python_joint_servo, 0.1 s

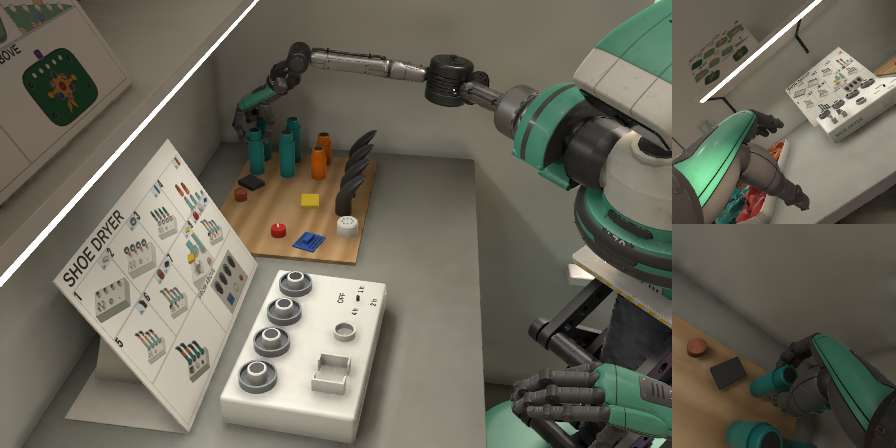R joints 55 92 -32 57 83 -59 7, 458 -776 99, 0 0 -100, 76 -64 0, 28, tips 15 25 124, 24 68 125, 6 68 125, -9 40 60, -21 40 54. L joints 30 56 10 114 101 -57 -29, 553 245 192, 41 -46 -79, -53 59 -62, 96, tips 15 12 123, 21 -106 124, 4 -106 125, -13 -107 122, -28 -104 102. Torso joints 131. Base. Camera 1053 578 806, -43 -72 -54, -86 51 1
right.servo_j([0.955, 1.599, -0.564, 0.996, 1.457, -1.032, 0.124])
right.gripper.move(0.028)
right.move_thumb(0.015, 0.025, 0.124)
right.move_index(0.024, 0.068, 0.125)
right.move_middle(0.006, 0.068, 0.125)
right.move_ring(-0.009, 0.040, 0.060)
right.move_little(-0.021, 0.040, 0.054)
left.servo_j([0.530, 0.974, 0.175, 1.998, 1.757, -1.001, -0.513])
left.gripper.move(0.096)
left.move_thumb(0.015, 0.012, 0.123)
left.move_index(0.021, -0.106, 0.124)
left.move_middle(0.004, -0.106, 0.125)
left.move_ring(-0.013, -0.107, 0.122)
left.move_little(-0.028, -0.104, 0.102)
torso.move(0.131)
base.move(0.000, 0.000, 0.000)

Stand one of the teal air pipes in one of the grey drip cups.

right.servo_j([0.988, 1.580, -0.520, 0.995, 1.401, -1.087, 0.124])
right.gripper.move(0.013)
right.move_thumb(0.018, 0.049, 0.116)
right.move_index(0.022, 0.054, 0.121)
right.move_middle(0.005, 0.055, 0.120)
right.move_ring(-0.010, 0.041, 0.058)
right.move_little(-0.021, 0.041, 0.053)
